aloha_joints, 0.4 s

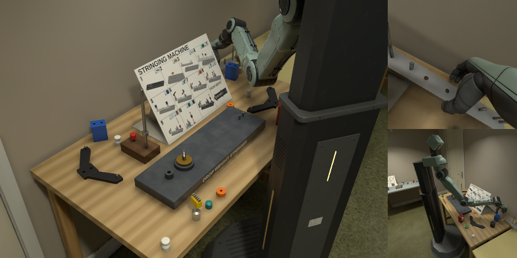R joints 6 29 74 24 -75 -33, 739 28 38, -4 7 -100, 88 47 0, 70, tips 20 12 149, 31 100 150, 8 101 150, -13 48 79. Torso joints 605. Base. Camera -815 604 895, 77 -25 -59, -31 -95 1
[0.110, 0.509, 1.297, 0.414, -1.306, -0.574, 0.60, 0.020, 0.012, 0.149, 0.031, 0.100, 0.150, 0.008, 0.101, 0.150, -0.013, 0.048, 0.079, 0.605, 0.000, 0.000, 0.000]

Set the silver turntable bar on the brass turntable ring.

[0.111, 0.505, 1.283, 0.431, -1.298, -0.575, 0.61, 0.020, 0.011, 0.149, 0.031, 0.100, 0.150, 0.008, 0.100, 0.150, -0.013, 0.048, 0.079, 0.605, 0.000, 0.000, 0.000]
